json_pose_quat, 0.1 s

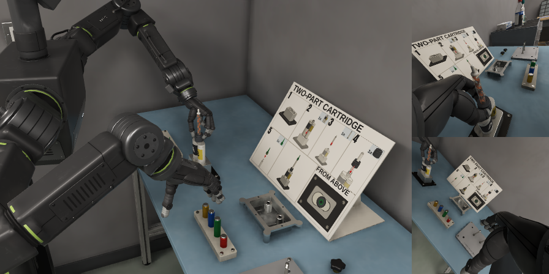R 370 -343 284, 0 0 -100, 91 42 0, 81, tips 13 -10 103, 18 89 104, 3 90 105, -11 90 102, -24 88 86. L 442 158 141, -16 -42 -89, -94 35 1, 21, tips 13 -24 104, 20 -57 105, 5 -56 105, -8 -36 47, -18 -35 42. Camera 329 -943 772, 11 86 -50, 99 -12 0
{"right": {"position": [0.370, -0.343, 0.284], "rotation": [0.001, 0.537, 0.843, 0.000], "gripper": 0.081, "thumb": [0.013, -0.010, 0.103], "index": [0.018, 0.089, 0.104], "middle": [0.003, 0.090, 0.105], "ring": [-0.011, 0.090, 0.102], "little": [-0.024, 0.088, 0.086]}, "left": {"position": [0.442, 0.158, 0.141], "rotation": [0.193, 0.556, -0.798, 0.131], "gripper": 0.021, "thumb": [0.013, -0.024, 0.104], "index": [0.020, -0.057, 0.105], "middle": [0.005, -0.056, 0.105], "ring": [-0.008, -0.036, 0.047], "little": [-0.018, -0.035, 0.042]}}

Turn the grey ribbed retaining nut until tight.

{"right": {"position": [0.371, -0.343, 0.284]}, "left": {"position": [0.443, 0.157, 0.140], "rotation": [0.205, 0.475, -0.848, 0.111], "gripper": 0.006, "thumb": [0.014, -0.039, 0.099], "index": [0.019, -0.049, 0.103], "middle": [0.005, -0.051, 0.103]}}
